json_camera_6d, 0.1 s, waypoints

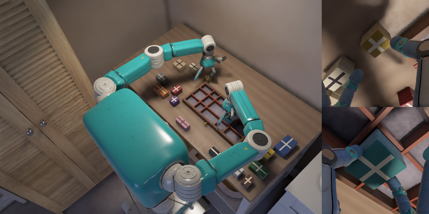R 358 38 1362, 13 56 82, -62 -60 51, 47, tips 0 -29 123, 84 0 118, 0 31 123, -87 0 116. L 271 -206 1534, 13 56 82, 62 60 -51, 52, tips 0 33 123, 93 0 111, 0 -33 124, -95 0 110. Base. Camera 1261, -13 -56 -82
{"right": {"position": [0.358, 0.038, 1.362], "rotation": [-0.775, 0.572, -0.270, -0.619, -0.600, 0.506], "gripper": 0.047, "thumb": [0.000, -0.029, 0.123], "index": [0.084, 0.000, 0.118], "middle": [0.000, 0.031, 0.123], "ring": [-0.087, 0.000, 0.116]}, "left": {"position": [0.271, -0.206, 1.534], "rotation": [0.774, -0.573, 0.269, 0.620, 0.600, -0.505], "gripper": 0.052, "thumb": [0.000, 0.033, 0.123], "index": [0.093, 0.000, 0.111], "middle": [0.000, -0.033, 0.124], "ring": [-0.095, 0.000, 0.110]}, "base": [0.000, 0.000, 0.000]}

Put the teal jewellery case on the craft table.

{"right": {"position": [0.356, 0.029, 1.350], "rotation": [-0.775, 0.572, -0.268, -0.618, -0.601, 0.507], "gripper": 0.033, "thumb": [0.000, -0.018, 0.119], "index": [0.086, 0.000, 0.116], "middle": [0.000, 0.014, 0.117], "ring": [-0.083, 0.000, 0.118]}, "left": {"position": [0.271, -0.206, 1.534], "rotation": [0.770, -0.578, 0.271, 0.625, 0.598, -0.501], "gripper": 0.051, "thumb": [0.000, 0.033, 0.123], "index": [0.095, 0.000, 0.109], "middle": [0.000, -0.033, 0.124], "ring": [-0.095, 0.000, 0.109]}, "base": [0.000, 0.000, 0.000]}
